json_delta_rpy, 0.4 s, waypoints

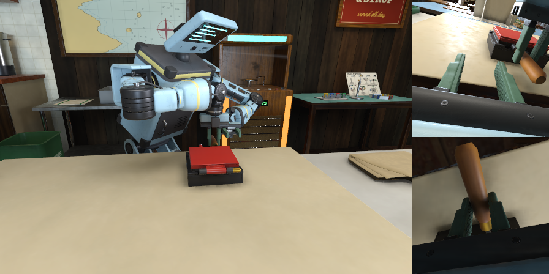R 411 -146 51, 0 0 -100, 75 67 0, 24. L 429 -18 56, 67 -74 0, -74 -67 0, 45. Base. Camera 901 -883 373, -55 77 -32, 81 59 0

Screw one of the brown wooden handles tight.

{"right": {"position": {"x": 0.1, "y": 0.3, "z": -2.4}, "rotation": {"roll": 0.0, "pitch": 0.0, "yaw": 0.4}, "grip": 0.00}, "left": {"position": {"x": -0.6, "y": 0.3, "z": 0.0}}, "base": {"forward": 0.1, "left": 0.1, "turn_left": 0.0}}
